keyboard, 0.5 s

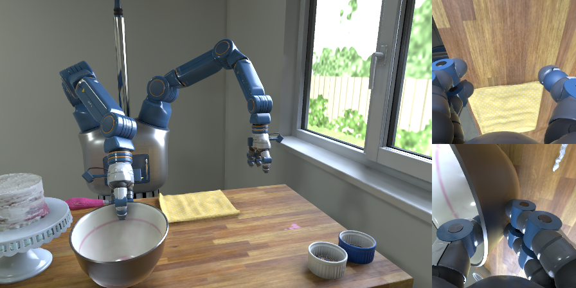R -228 335 691, 13 87 -48, -22 50 84, 3, tips 0 -16 116, 15 10 120, -15 10 120. L 165 334 1084, 3 100 -9, 26 -9 -96, 74, tips 0 49 116, 15 -47 117, -15 -47 117. Camera 469, 0 23 97, 100 -1 0

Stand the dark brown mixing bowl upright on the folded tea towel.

R> d23 r23 w84 q4 x3 index 1 1 1 middle 0 1 1 L> x1
